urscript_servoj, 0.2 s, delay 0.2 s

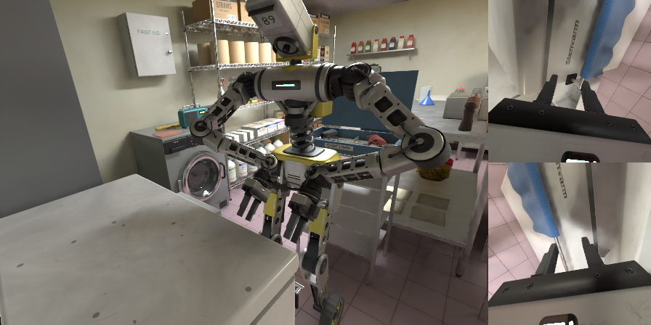R joints 61 10 -123 109 9 -93 34, 351 -20 800, 71 -3 -71, 71 -3 71, 46. L joints 46 50 -108 122 -13 -72 14, 360 171 800, 71 -3 -71, -71 3 -71, 46. Torso joints 465. Base. Camera 890 481 1266, -70 -63 -34, -65 76 -6
servoj([1.0611, 0.1798, -2.1389, 1.8955, 0.1536, -1.6198, 0.5935]) # right
rq_move(149) # right
servoj([0.8101, 0.8691, -1.8816, 2.1286, -0.2293, -1.2589, 0.2416]) # left
rq_move(149) # left
set_torso([0.465])
set_base([0.000, 0.000, 0.0000])

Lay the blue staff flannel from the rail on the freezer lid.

servoj([0.9413, 0.0911, -2.1850, 1.6343, 0.0932, -1.4932, 0.6298]) # right
servoj([0.7063, 0.7691, -1.8897, 1.9030, -0.3287, -1.1687, 0.3339]) # left
set_base([0.000, 0.000, -0.0002])
